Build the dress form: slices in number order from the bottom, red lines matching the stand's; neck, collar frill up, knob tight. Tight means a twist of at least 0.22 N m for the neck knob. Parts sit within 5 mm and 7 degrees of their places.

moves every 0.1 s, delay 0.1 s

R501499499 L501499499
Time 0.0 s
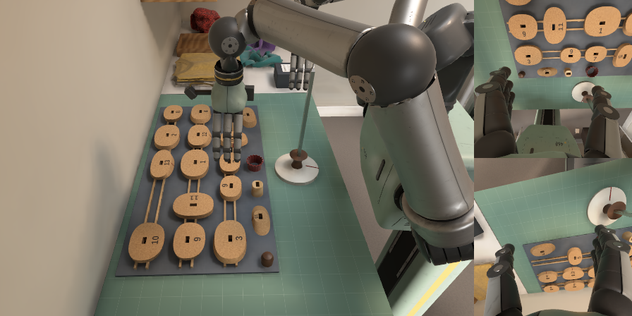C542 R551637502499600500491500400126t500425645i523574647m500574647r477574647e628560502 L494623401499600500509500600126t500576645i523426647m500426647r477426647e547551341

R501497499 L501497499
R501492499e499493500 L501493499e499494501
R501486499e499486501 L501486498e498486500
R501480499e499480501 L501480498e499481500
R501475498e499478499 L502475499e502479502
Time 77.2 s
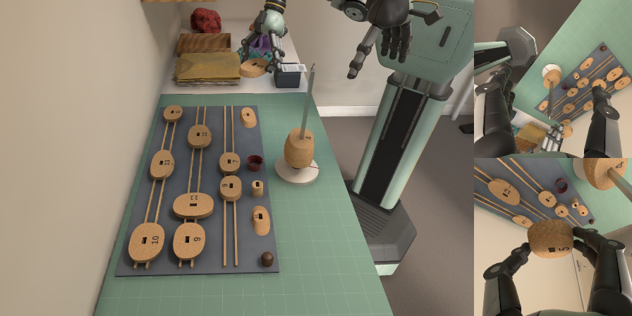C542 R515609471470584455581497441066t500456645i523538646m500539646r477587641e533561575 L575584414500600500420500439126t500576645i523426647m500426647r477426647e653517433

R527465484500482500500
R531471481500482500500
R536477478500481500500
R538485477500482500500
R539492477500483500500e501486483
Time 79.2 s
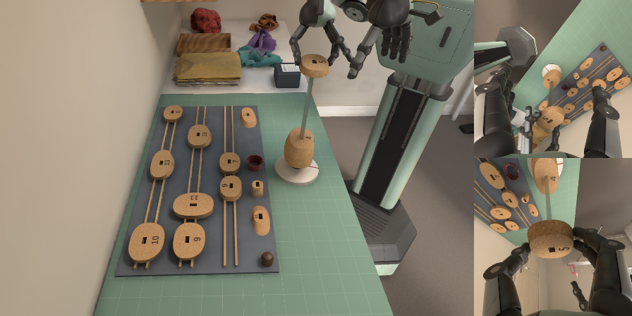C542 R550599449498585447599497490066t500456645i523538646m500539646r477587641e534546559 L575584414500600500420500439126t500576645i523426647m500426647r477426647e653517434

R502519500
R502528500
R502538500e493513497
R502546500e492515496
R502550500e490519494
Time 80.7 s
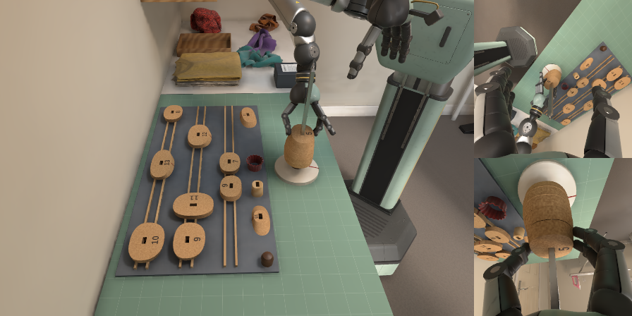C542 R550658449497585447599497490066t500456645i523538646m500539646r477587641e524570552 L575584414500600500420500439126t500576645i523426647m500426647r477426647e653517433

hold
Rt500514499i500491499m500490499
R501499500t500505500i500497500m500496500
Rt500499500i500501500m500501500r500501500
R502498501
R502492506502500500500t500499500m500501500
R502486513505500500500t500499500i500501500m500501500
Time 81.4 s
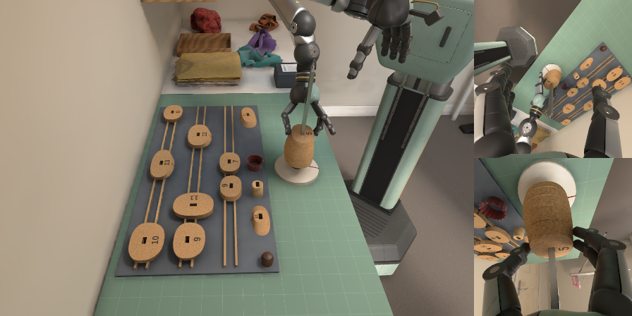C542 R550657450497585447599497490069t500454645i523539646m500541647r477587641e524570552 L575584414500600500420500439126t500576645i523426647m500426647r477426647e653517434

R502482520507500500500t500497500i500503500m500503500r500499501
R502482524508500500500t500494500i500509500m500508500r500507496
R502485526509500500500t500491500i500512500m500510500r500510492
R501488526509500500500t500493500r500507495
R497494519506500500500t500497500m500505500r500510492
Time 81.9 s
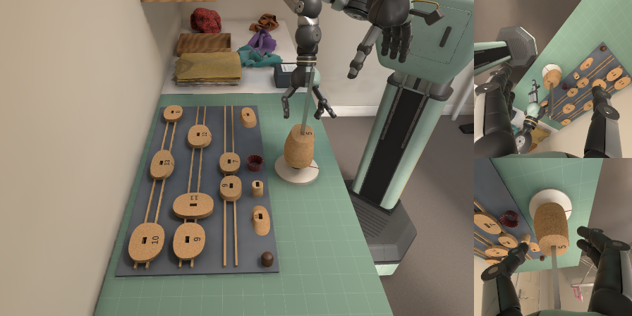C542 R551650460498591458599498490080t500449645i523546646m500547647r477592638e526565557 L575584414500600500420500439126t500576645i523426647m500426647r477426647e653517434

R491499513
R480502516501501500500r500507494
R471503522e505514532
R464504525500502500500e508515534
R460505523
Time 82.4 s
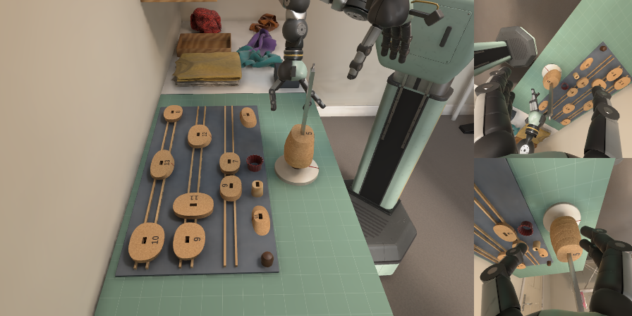C542 R540649472498593463599498489087t500447645i523551646m500552647r477602630e528568569 L575584414500600500420500439126t500576645i523426647m500426647r477426647e653516433

R456507519501502500500r500501499
R454508512501502501500e501517510
R454510502501502501500e497508496
R455512492501503501500
R461512478r500502498
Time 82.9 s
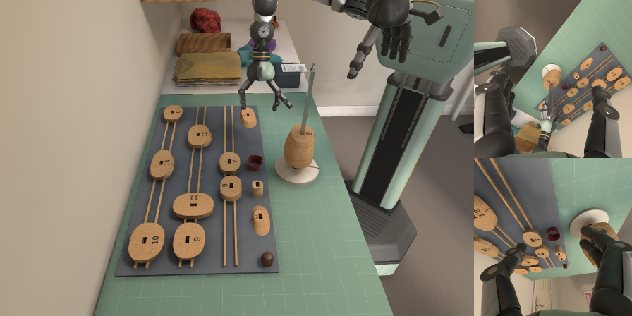C542 R515655479497593464599498485087t500447645i523551646m500552647r477601631e530576578 L575584414500600500420500439126t500576645i523426647m500426647r477426647e653516433

R468512468501502501500
R476511461501502501500
R482511456500502501500
R487510453500502501500e493494446
R491509453500502500500
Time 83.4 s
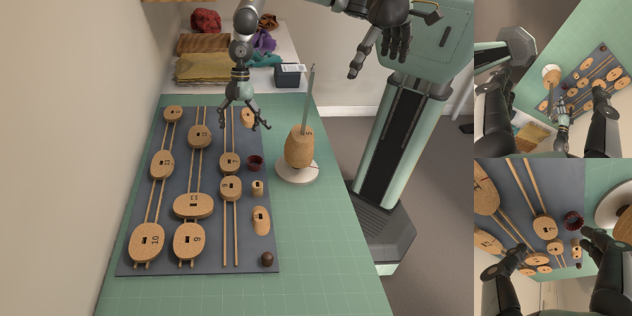C542 R499662460495594466598498482087t500447645i523551646m500552647r477601631e524573556 L575584414500600500420500439126t500576645i523426647m500426647r477426647e653516433

R495508451500503500500
R497509451
R498507453500502501500
R499506459
R501504471500501501500
